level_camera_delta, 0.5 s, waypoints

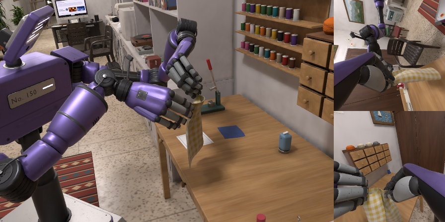R 35 501 1090, 69 61 39, 58 -14 -80, 0, tips 25 72 219, 37 94 221, 7 94 220, -22 88 213, -49 91 191. L 82 470 1202, 46 71 -54, 76 0 65, 0, tips 24 -73 217, 37 -94 222, 7 -85 218, -22 -88 213, -48 -92 191. Camera 860, -4 42 91, 100 9 0

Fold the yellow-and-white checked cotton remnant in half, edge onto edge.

R493453498471476521501t504531488i498479492m501491496r500501500l500500500 L488516502500493500500t505475491i498521492m501505497r500499500l500500500
